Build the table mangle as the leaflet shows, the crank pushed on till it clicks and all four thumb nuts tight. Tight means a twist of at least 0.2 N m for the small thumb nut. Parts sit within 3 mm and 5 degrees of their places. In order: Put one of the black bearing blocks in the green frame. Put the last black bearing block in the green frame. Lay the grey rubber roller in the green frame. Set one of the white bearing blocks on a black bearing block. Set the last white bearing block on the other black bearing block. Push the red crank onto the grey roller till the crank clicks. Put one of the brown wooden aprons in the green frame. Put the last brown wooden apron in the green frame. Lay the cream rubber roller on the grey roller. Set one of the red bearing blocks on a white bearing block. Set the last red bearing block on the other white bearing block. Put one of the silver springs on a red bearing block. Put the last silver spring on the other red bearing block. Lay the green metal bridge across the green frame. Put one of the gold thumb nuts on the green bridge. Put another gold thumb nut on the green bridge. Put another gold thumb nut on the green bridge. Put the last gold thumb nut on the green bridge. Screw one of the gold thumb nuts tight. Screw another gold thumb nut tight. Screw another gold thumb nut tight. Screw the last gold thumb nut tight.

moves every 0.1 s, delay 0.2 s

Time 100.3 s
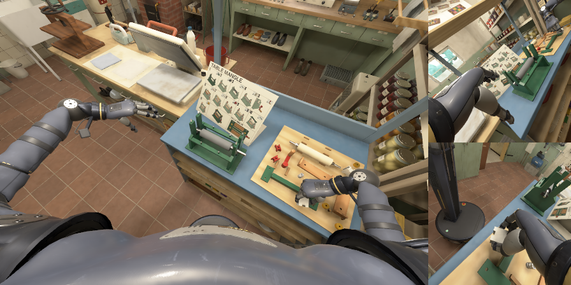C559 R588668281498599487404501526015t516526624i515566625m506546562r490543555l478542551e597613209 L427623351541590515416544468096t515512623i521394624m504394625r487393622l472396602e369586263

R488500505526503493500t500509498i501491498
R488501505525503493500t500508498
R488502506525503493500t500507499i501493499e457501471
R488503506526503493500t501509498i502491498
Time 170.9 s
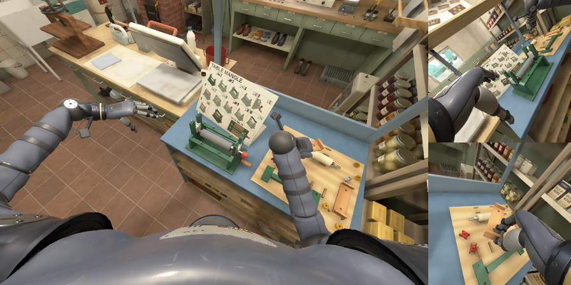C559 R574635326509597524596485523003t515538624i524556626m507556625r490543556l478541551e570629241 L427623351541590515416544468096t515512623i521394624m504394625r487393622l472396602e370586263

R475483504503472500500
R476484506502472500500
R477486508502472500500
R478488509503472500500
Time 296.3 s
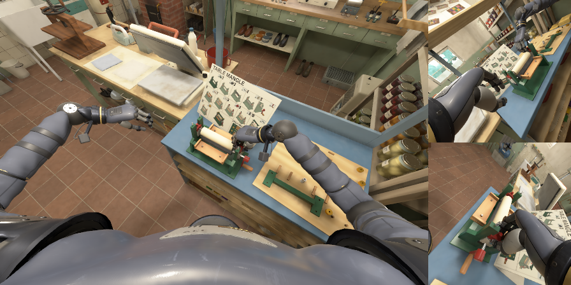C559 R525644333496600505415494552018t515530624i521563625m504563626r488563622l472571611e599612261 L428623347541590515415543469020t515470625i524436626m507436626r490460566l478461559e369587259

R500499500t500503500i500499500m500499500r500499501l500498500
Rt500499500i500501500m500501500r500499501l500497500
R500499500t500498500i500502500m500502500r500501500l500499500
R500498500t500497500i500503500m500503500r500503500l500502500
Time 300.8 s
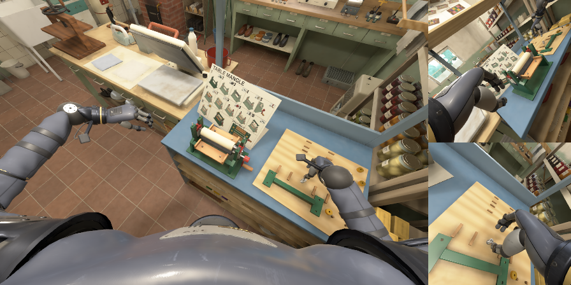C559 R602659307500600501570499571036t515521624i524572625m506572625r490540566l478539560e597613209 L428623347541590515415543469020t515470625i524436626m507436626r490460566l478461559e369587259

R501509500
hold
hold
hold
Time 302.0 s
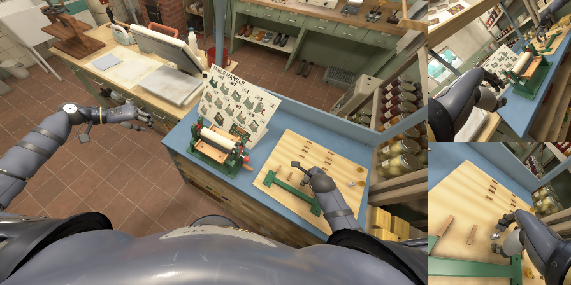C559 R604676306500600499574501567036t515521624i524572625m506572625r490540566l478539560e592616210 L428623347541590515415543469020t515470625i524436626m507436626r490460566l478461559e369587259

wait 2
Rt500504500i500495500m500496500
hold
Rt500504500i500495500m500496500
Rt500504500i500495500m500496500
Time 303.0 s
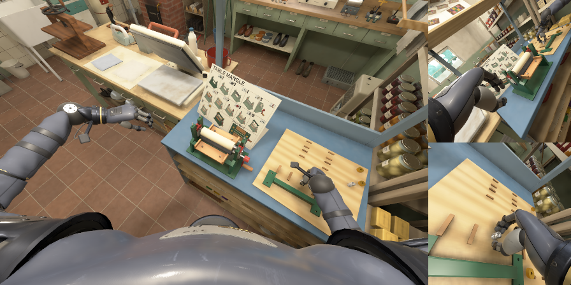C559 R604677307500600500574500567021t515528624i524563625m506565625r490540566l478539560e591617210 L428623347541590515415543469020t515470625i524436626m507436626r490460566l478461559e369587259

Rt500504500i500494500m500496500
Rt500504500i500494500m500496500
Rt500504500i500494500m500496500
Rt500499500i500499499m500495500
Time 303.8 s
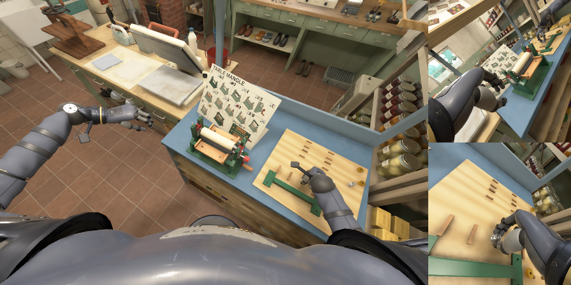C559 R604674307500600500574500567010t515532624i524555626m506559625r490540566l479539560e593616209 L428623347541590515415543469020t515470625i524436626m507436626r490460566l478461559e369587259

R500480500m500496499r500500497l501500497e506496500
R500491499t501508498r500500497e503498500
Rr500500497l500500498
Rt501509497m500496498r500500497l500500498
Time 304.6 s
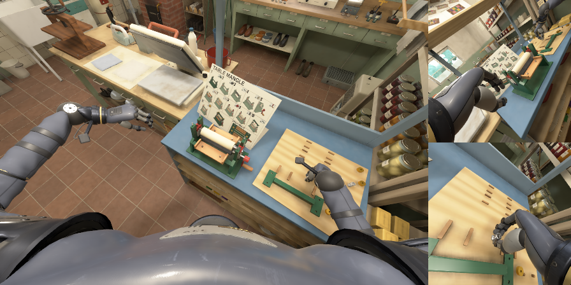C559 R602666307500600500573500568009t515533624i524555625m507559625r490540559l479540554e595614209 L428623347541590515415543469020t515470625i524436626m507436626r490460566l478461559e369587259

R466471515500486500500m499495498r499501498l500501498
R463468516499485500500
R463467516499485500500
R463468516500485500500t502511497r500502499e507502529
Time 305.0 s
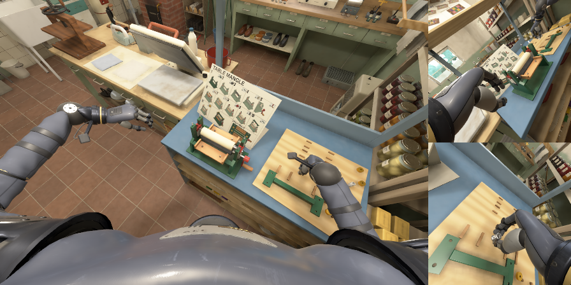C559 R589654313500600499558500581009t515533624i524555625m506559625r490542556l478541551e598615216 L428623347541590515415543469020t515470625i524436626m507436626r490460566l478461559e369587259

R463468517500484500500t502512496i499493498m500495497l500501500
R462469517499484501500
R461470517499484501500
R460472518499483501500
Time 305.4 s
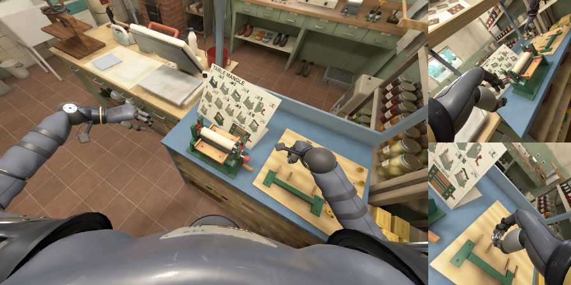C559 R572640321501600499538501593008t515534624i524555626m506559625r490543556l478542551e599617231 L428623347541590515415543469020t515470625i524436626m507436626r490460566l478461559e369586259

R458474519500483501500
R457477519500483501500
R457479519499482500500
R457480519499482500500
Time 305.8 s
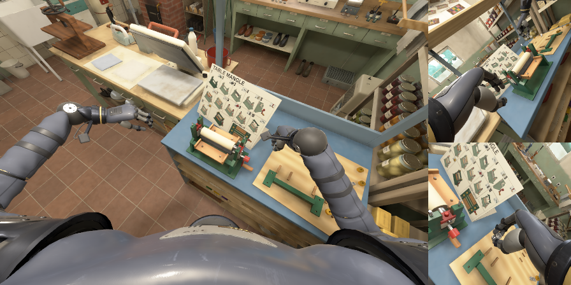C559 R554628329501600498512502599008t515534624i524555626m506559624r490543556l478542551e594618250 L428623347541590515415543469020t515470625i524436626m507436626r490460566l478461559e369586259

R456482520500482501500
R454485520500481501500
R453487520500480501500
R453490520500481501500
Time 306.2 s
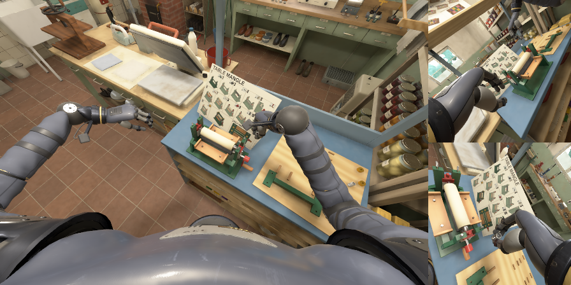C559 R534620338502600498483503599008t515534624i524555626m506559624r490543556l478542551e585617269 L428623347541590515415543469020t515470625i524436626m507436626r490460566l478461559e369586259

R453493521500481501500
R453497521500480501500
R453500521500480501500e481483529
R453502521500481501500e490475532
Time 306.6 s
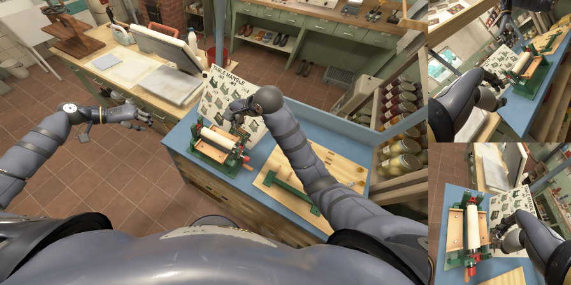C559 R513617347502600497454503589008t515534624i524555626m506559624r490543556l478542551e573612283 L428623347541590515415543469020t515470625i524436626m507436626r490460566l478461559e369586259

R454505521500481501500e488474531
R454507521500481501500e477480525
R454508521500481501500
R457512518500483501500
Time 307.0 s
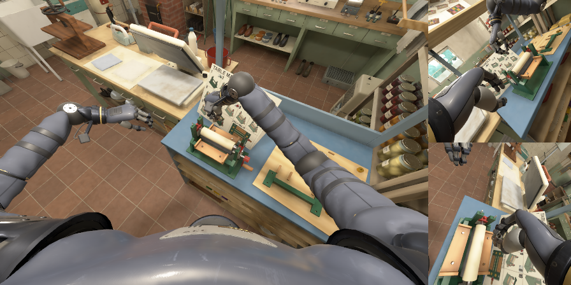C559 R492619357503600497430504571008t515534624i524555626m506559624r490543556l478542551e565601297 L428623346541590515415543469020t515470625i524436626m507436626r490460566l478461559e369586259

R465517515500486501500
R478519510500491502500
R492519504
R500516500
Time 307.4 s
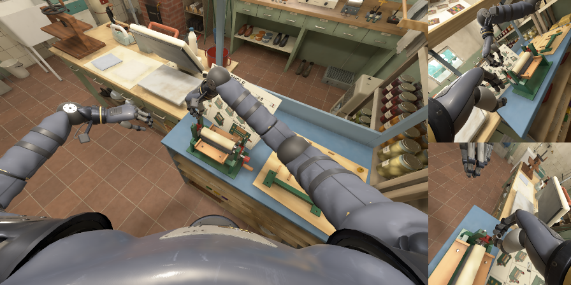C559 R477625364503600497416504554008t515534624i524555626m506559624r490543556l478542551e553597302 L429623346541590515415543469020t515470625i524436626m507436626r490460566l478461559e369586259

hold
hold
R500500500500500500500
Ri498492497m500495499
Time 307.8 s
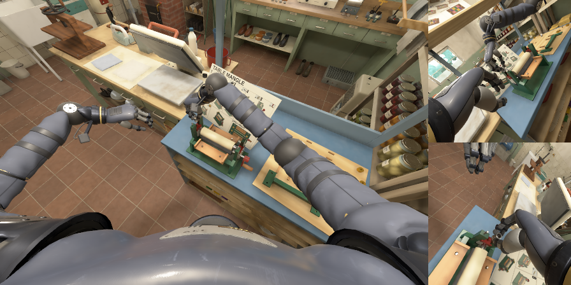C559 R476629364502600498416503554008t515534624i524555626m506559624r490543556l478542551e552598301 L428623347541590515415543469020t515470625i524436626m507436626r490460566l478461559e369586259

R500503500
R500509499501500500500
R501512498
R501511498
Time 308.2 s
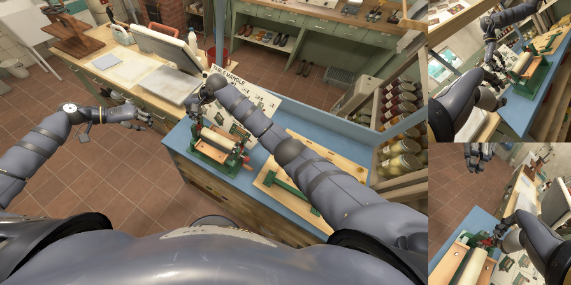C559 R476631364502600498416503554008t515534624i525555626m506559625r490543556l478542551e553599300 L428623347541590515415543469020t515470625i524436626m507436626r490460566l478461559e369586259

R500509499
R500507500
R500506500
R501506499
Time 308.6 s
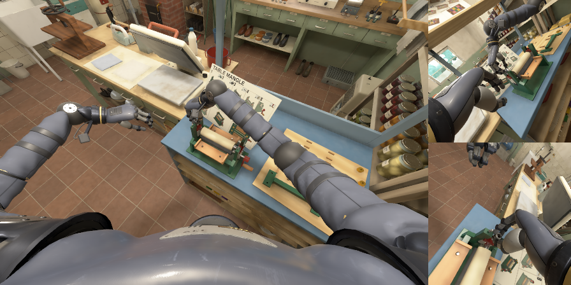C559 R476635364502600498416503554008t515534624i525555626m506559625r490543556l478542551e553601299 L428623347541590515415543469020t515470625i524436626m507436626r490460566l478461559e369586259

R501506499
hold
hold
hold
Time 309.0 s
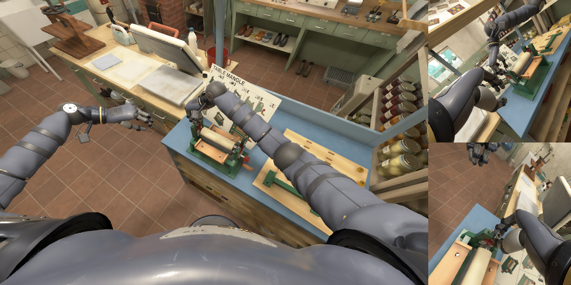C559 R476636364502600499416503554008t516534624i525556626m506559625r490543556l478542551e553601299 L428623347541590515415543469020t515470625i524436626m507436626r490460566l478461559e369586259

hold
R502500499t501505499i499495499m500497499
Rt500499500i500499500m500499500
Rt500498500i500501500m500501500
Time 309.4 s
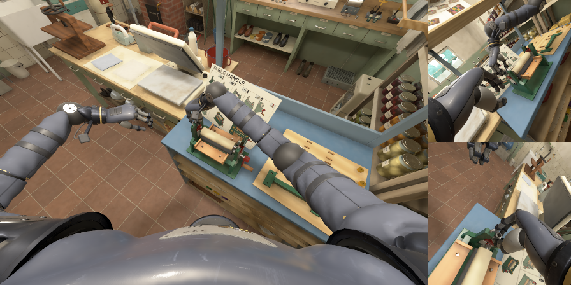C559 R476636363502600498416503554008t516534624i525556626m506559626r490543556l478542551e553601299 L428623347541590515415543469020t515470625i524436626m507436626r490460566l478461559e369586259

R501499499t500497500i500502500m500503500
R501492499t500497499i499503499m500504499
R502484499t500492500i501511499m500508500r500499502l500499501
R508475498500503500500t499494501i499512499m500507500r500496504l501498505
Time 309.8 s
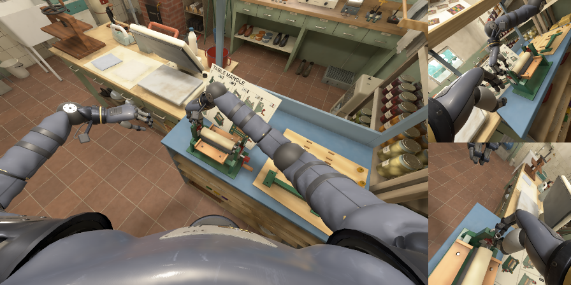C559 R476635363503600498416503554014t516531624i525560626m506562626r490543556l478542551e553601299 L428623347541590515415543469020t515470625i524436626m507436626r490460566l478461559e369586259

R517472495500508500500t499496501i499508500r500499505l500499503
R532480489500515500500r500499503l501498505
R546492484500520500500i499499500r500501504l501499504
R552497483500523500500
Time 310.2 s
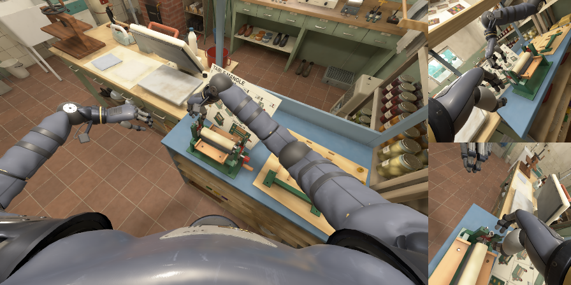C559 R484625361502600498424503564029t515525624i524570626m506568626r490541560l478540555e560601298 L428623346541590515415543469020t515470625i524436626m507436626r490460566l478461559e369586259

R553497483500524499500r500501503l500500502
R552498483500524499500i500499500r500500502l500500502
R551499483500523499500
R551499483500523499500r500499501
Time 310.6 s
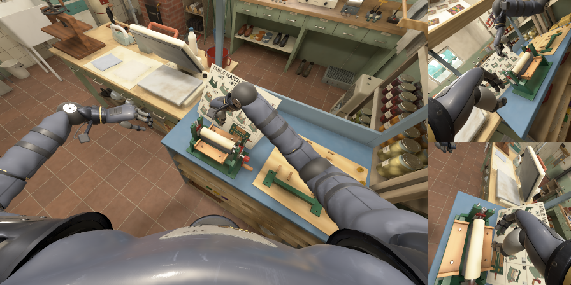C559 R507624353502600499451502587028t515525624i523569626m506569626r490542564l478539559e575608287 L428623347541590515415543469020t515470625i524436626m507436626r490460566l478461559e369586259

R552500483500524499500r500499501
R553502483499524500500
R553503483499523500500
R552503483500523499500r500500501
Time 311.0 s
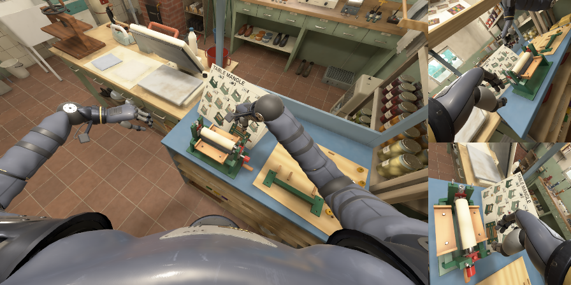C559 R530624345501600498485502599028t515525624i524568626m506569626r490540565l479539560e588611275 L428623347541590515415543469020t515470625i524436626m507436626r490460566l478461559e369586259

R552505483500524499500
R552506483500524499500e523497471
R552507484500523499500
R552509484500523499500
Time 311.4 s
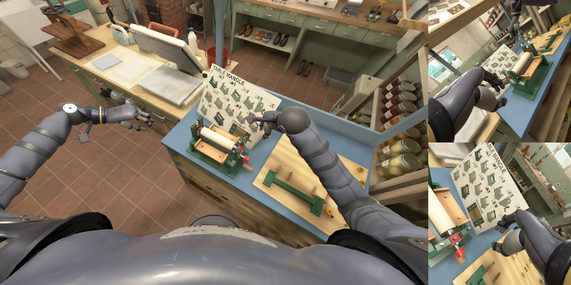C559 R553625337501600499521501598028t515525624i524568626m506569626r490540566l479539560e598612262 L428623347541590515415543469020t515470625i524436626m507436626r490460566l478461559e369587259

R551510483500523499500
R551510483500523499500
R550511483500523499500
R550513484500523500500
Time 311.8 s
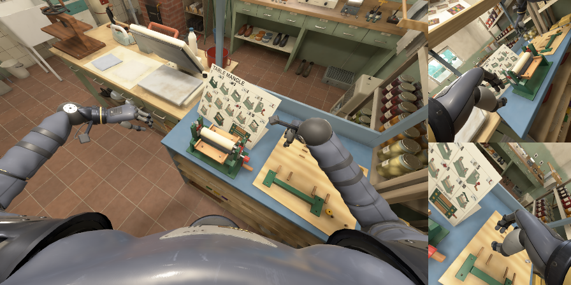C559 R575630330500600499554501584028t515525624i524568626m506569626r490540566l479539560e606610248 L428623347541590515415543469020t515470625i524436626m507436626r490460566l478461559e369587259

R550514484500523500500e511493475
R550515484500522499500
R550515484500522499500
R549516483500522499500
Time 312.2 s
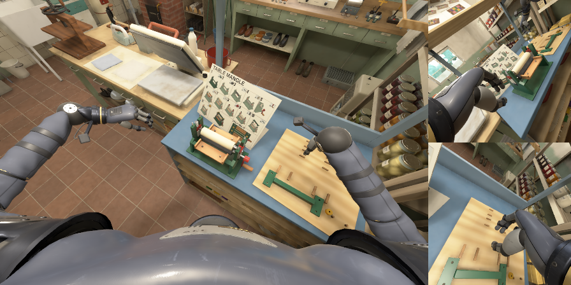C559 R598636322500600499579501561028t515525624i524568626m506569626r490540566l479539560e610608236 L428623347541590515415543469020t515470625i524436626m507436626r490460566l478461559e369587259

R548517483500522499500
R548519484500522499500
R548520485500522500500e499500492
R548520485500522499500
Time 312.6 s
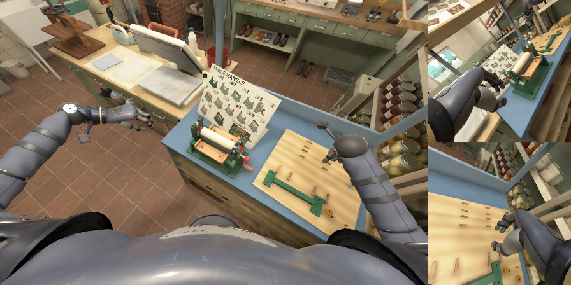C559 R620643315500600499595500531028t515525624i524568626m506569626r490540566l479539560e610608228 L428623347541590515415543469020t515470625i524436626m507436626r490460566l478461559e369587259

R548520485500522499500
R547520484500521499500
R546520484500521499500
R546521485500521499500e500501510
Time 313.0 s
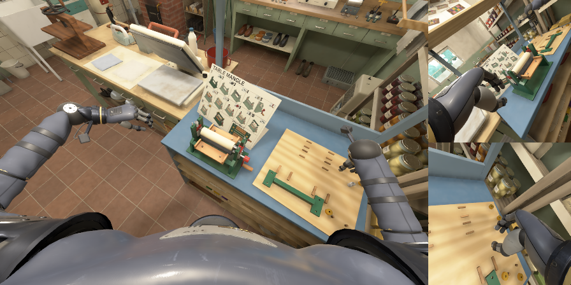C559 R641652308500600500600500498028t515525624i524568626m506569626r490540566l479539560e609609228 L428623347541590515415543469020t515470625i524436626m507436626r490460566l478461559e369587259

R543522487501519499500
R528521492501513499500
R511520496500506500500
R502512499
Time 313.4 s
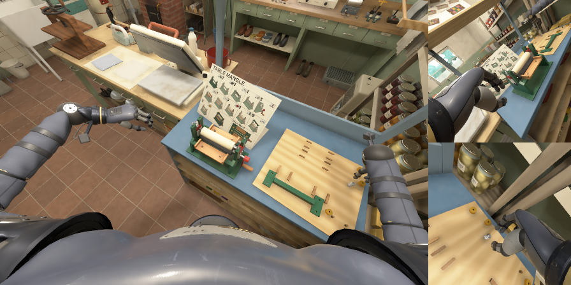C559 R658662302500600500596500471028t515525624i524568626m506569626r490540566l479539560e608609232 L428623347541590515415543469020t515470625i524436626m507436626r490460566l478461559e369587259

hold
hold
hold
R500508500t500496500i500504500m500504500
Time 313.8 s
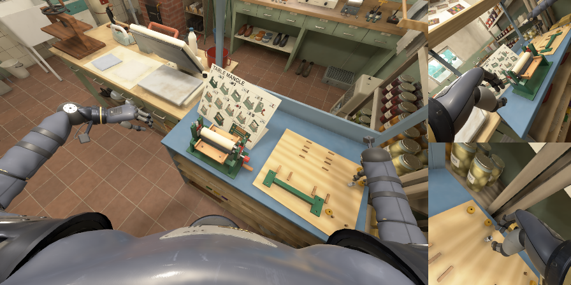C559 R659665302500600500595500469028t515525624i524568626m506569626r490540566l479539560e607610233 L428623347541590515415543469020t515470625i524436626m507436626r490460566l478461559e369587259

R500516501
R500521501
R500521500
R499518500
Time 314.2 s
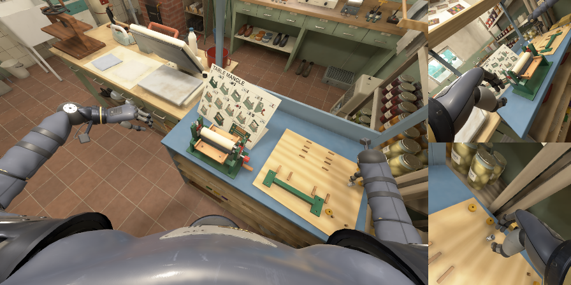C559 R659671302500600500595500469035t515522624i524572626m506572626r490540566l479539560e606612234 L428623347541590515415543469020t515470625i524436626m507436626r490460566l478461559e369587259

R500512500
R501505500
R500501500
hold
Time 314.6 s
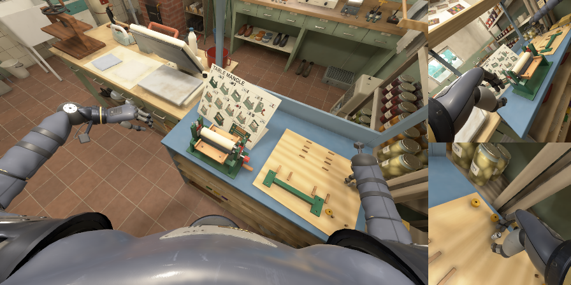C559 R659677302500600500595500469036t515521624i524572626m506573626r490540566l479539560e604613236 L428623347541590515415543469020t515470625i524436626m507436626r490460566l478461559e369587259

hold
Rt500505500i500495500m500495500
Rt500506500i500494500m500494500
Ri500494500
Rt500505500i500494500m500494500
Rt500504500i500494500m500494500
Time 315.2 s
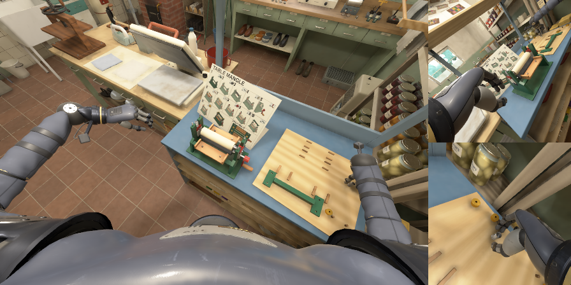C559 R659677302500600500595500469027t515526624i524567626m506568626r490540566l479539560e604613236 L428623347541590515415543469020t515470625i524436626m507436626r490460566l478461559e369587259

Rt500504500i500494500m500494500
Rt500504500i500494500m500494500
Rt500504500i500494500m500494500
Rt500504500i500493500m500494500
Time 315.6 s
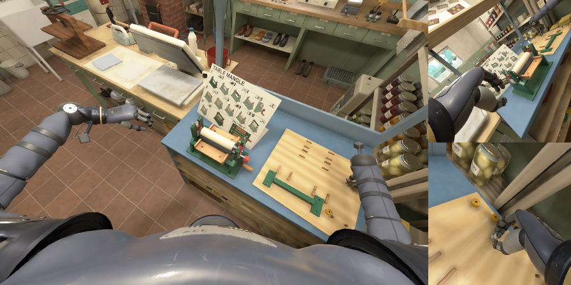C559 R659677302500600500595500469015t515531624i524561626m506561626r490540566l479539560e604613236 L428623347541590515415543469020t515470625i524436626m507436626r490460566l478461559e369587259

Rt500503499i500498499m500498499
Rt501508497i499497498m500497497r500500498l500500498
Rt501514495i499496497m500495496r500500497
R500499500t501514496i499494498l501500497
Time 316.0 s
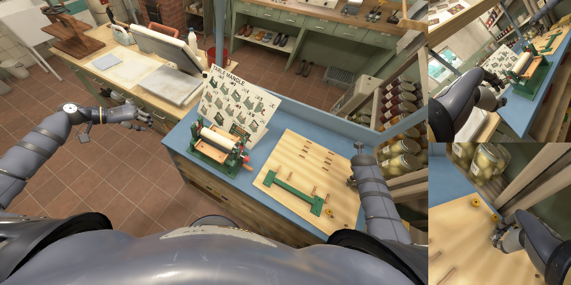C559 R659677302500600500595500469011t515531625i524557626m506558626r490540566l479539560e604613236 L428623347541590515415543469020t515470625i524436626m507436626r490460566l478461559e369587259

R500492500m500494498r500500497
R500484500i498494498r500500497l501501497
R500478500t502511497e508493495
R500477499m499493497r500500497l500500498
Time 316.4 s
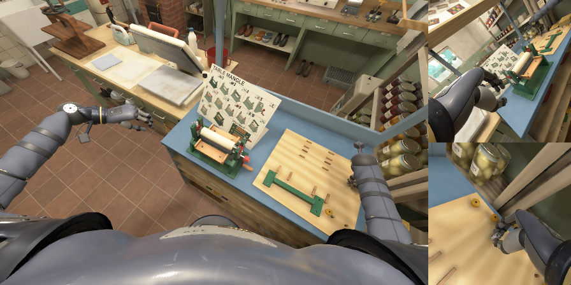C559 R659674302500600500595500469009t515534624i525557626m507558625r490540563l479539557e605612235 L428623347541590515415543469020t515470625i524436626m507436626r490460566l478461559e369587259

R500485499r500500497l500500498
hold
Rr500501497l500501498
hold
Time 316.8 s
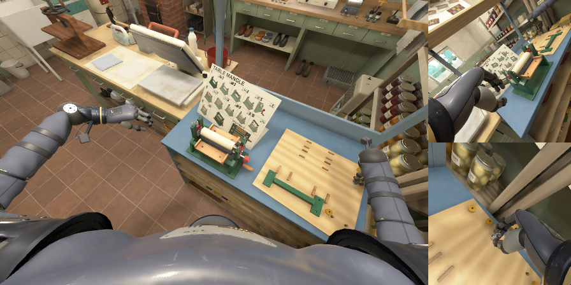C559 R659667302500600500595500469009t515534624i524557625m506558625r490540559l479540554e607610233 L428623347541590515415543469020t515470625i524436626m507436626r490460566l478461559e369587259

R498499501500499500500
R490494506500493500500r499501499l500501498
R481489511500486500500
R471483517500479500500
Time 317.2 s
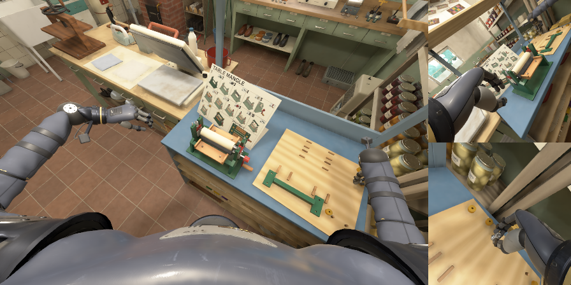C559 R658667302500600500596500471009t515534624i524557625m506558625r490541557l479541552e607610232 L428623347541590515415543469020t515470625i524436626m507436626r490460566l478461559e369587259

R464479521500474500500r500502499
R461478522500472500500e509491491
R461478522500472500500
R460478522500472501500
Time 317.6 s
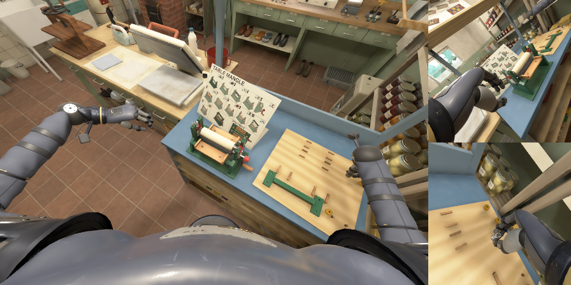C559 R644658310501600500600499505009t515534624i524557625m506558625r490543556l478542551e610608228 L428623347541590515415543469020t515470625i524436626m507436626r490460566l478461559e369587259

R459478521499472501500
R458479520500471500500
R456480519500471501500e511489504
R455481517500472501500e510489507
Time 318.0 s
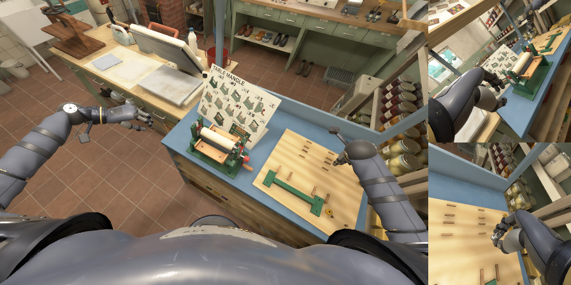C559 R626649320501600499588500547009t515534624i524557625m506557625r490543556l478542550e613604228 L428623347541590515415543469020t515470625i524436626m507436626r490460566l478461559e369587259

R454482516500472501500e508491509
R453483514500472501500
R452484513500472501500
R451484512500472501500
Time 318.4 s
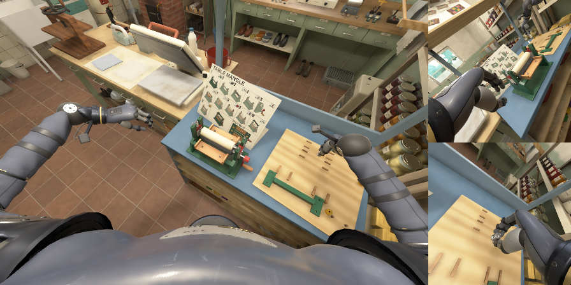C559 R606641328501600499560500580008t515534624i524557625m506557625r490543556l478542550e617600232 L428623347541590515415543469020t515470625i524436626m507436626r490460566l478461559e369587259

R450485511500472501500
R451486509500472501500
R451487507500472501500
R451487505501471501500
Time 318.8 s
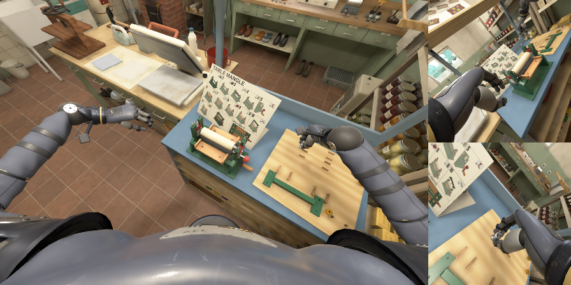C559 R584634333501600499521501598008t515534624i524557625m506557625r490543556l478542550e617600240 L428623347541590515415543469020t515470625i524436626m507436626r490460566l478461559e369587259

R451488503500471501500i499493497m500496498
R452489501500472501500
R452490500500472501500
R452491498500472501500
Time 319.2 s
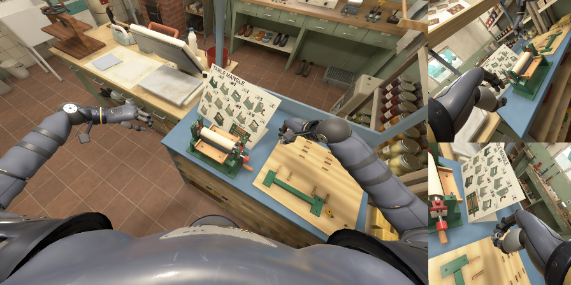C559 R562628334501600500477501597008t515534624i524557625m506557625r490543556l478542550e615601251 L428623347541590515415543469020t515470625i524436626m507436626r490460566l478461559e369587259

R452491497500472501500
R453491497499472501500
R454493497499473501500
R460500497500476501500
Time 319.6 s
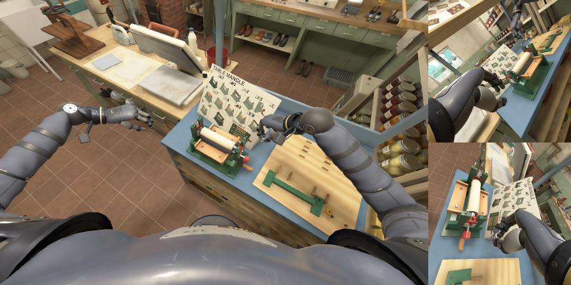C559 R541624334501600500438500579008t515534624i524557625m506557625r490543556l478542550e608602264 L428623347541590515415543469020t515470625i524436626m507436626r490460566l478461559e369587259

R470508497500482500500
R484513498500491500500
R496515499500497501500
R501510499
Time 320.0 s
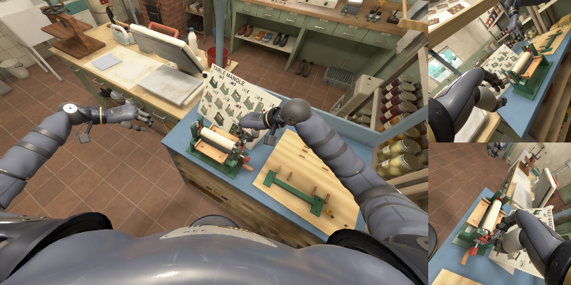C559 R525626332501600500416501555008t515534624i524557625m506557625r490543556l478542550e602604271 L428623346541590515415543469020t515470625i524436626m507436626r490460566l478461559e369587259

R501503499
hold
hold
R500506501502500500500
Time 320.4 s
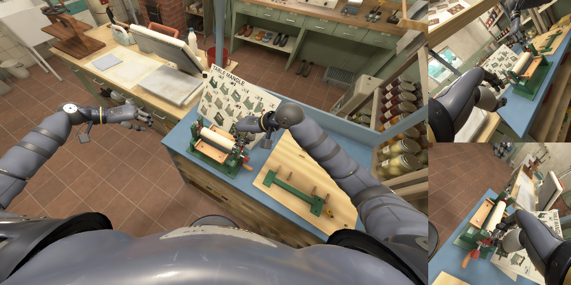C559 R525629332500600500416500554008t515534624i524557625m506557625r490543556l478542550e601605270 L428623347541590515415543469020t515470625i524436626m507436626r490460566l478461559e369587259

R501512501503500501500
R502513500
R501511500502501501500
R500508500
